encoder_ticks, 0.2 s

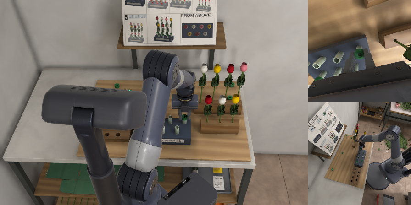R joints 65 43 89 0 49 -20, 255 -413 905, 0 0 -100, -71 -71 0, 24. Torso joints 529. Base. Camera -423 293 2014, 54 -43 -72, -66 -75 -5
2783,2532,3058,2046,2601,1826,24,529,0,0,2048

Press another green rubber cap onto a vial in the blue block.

2782,2540,3059,2047,2593,1826,0,529,0,0,2048
